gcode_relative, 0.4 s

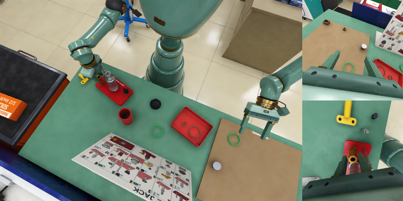R 464 -141 89, -2 7 -100, -94 -34 -1, 33. L 312 584 163, 74 27 -62, 35 -94 0, 76. Base. Camera 660 321 853, -30 -21 -93, -58 81 1

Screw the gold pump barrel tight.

T1 G91 G1 X0.1 Y0.6 Z-0.3 A0.0 B-1.9 C25.7 S32.7
